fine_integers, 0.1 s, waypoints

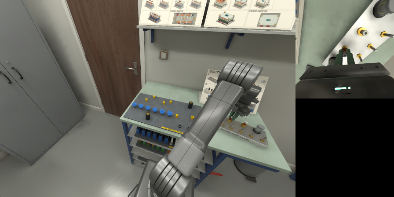R 602 -340 948, 0 0 -100, -85 -53 0, 13. Base. Camera -87 29 1533, 73 28 -63, 36 -93 0
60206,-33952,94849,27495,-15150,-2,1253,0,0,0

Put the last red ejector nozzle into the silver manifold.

60247,-33946,94531,27504,-15191,-24,650,46,63,0
